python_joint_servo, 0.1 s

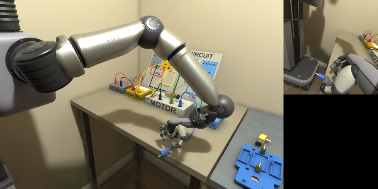R joints 111 19 -45 83 -133 92 36, 310 -369 42, -49 10 -87, 20 98 0, 14, tips 14 21 91, 14 58 91, 6 37 62, -8 34 55. Torso joints 734. Base. Camera -87 -581 404, 71 58 -39, 64 -77 1
arm.servo_j([1.933, 0.326, -0.793, 1.447, -2.326, 1.604, 0.634])
arm.gripper.move(0.014)
arm.move_thumb(0.014, 0.021, 0.091)
arm.move_index(0.014, 0.058, 0.091)
arm.move_middle(0.006, 0.037, 0.062)
arm.move_ring(-0.008, 0.034, 0.055)
torso.move(0.734)
base.move(0.000, 0.000, 0.000)

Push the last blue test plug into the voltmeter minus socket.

arm.servo_j([1.902, 0.343, -0.782, 1.438, -2.321, 1.591, 0.626])
arm.move_thumb(0.014, 0.021, 0.090)
arm.move_ring(-0.008, 0.034, 0.056)
